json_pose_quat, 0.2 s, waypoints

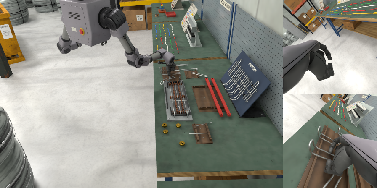R 573 -192 12, 0 0 -100, 86 52 0, 11, tips 15 27 108, 22 62 109, 5 44 69, -11 41 61, -27 37 56. L 420 439 192, 0 0 -100, -86 -50 0, 2, tips 15 -34 108, 22 -59 109, 5 -43 74, -11 -40 66, -27 -38 60. Base. Camera -871 -1316 955, 60 61 -52, 68 -73 -7
{"right": {"position": [0.573, -0.192, 0.012], "rotation": [0.000, -0.491, -0.871, 0.002], "gripper": 0.011, "thumb": [0.015, 0.027, 0.108], "index": [0.022, 0.062, 0.109], "middle": [0.005, 0.044, 0.069], "ring": [-0.011, 0.041, 0.061], "little": [-0.027, 0.037, 0.056]}, "left": {"position": [0.420, 0.439, 0.192], "rotation": [0.001, 0.867, -0.499, 0.000], "gripper": 0.002, "thumb": [0.015, -0.034, 0.108], "index": [0.022, -0.059, 0.109], "middle": [0.005, -0.043, 0.074], "ring": [-0.011, -0.040, 0.066], "little": [-0.027, -0.038, 0.060]}, "base": [0.000, 0.000, 0.000]}

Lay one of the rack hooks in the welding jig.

{"right": {"position": [0.573, -0.192, 0.014], "gripper": 0.000, "thumb": [0.016, 0.033, 0.106], "index": [0.022, 0.055, 0.106], "middle": [0.005, 0.044, 0.066], "ring": [-0.011, 0.041, 0.058], "little": [-0.027, 0.038, 0.054]}, "left": {"ring": [-0.011, -0.041, 0.065]}}
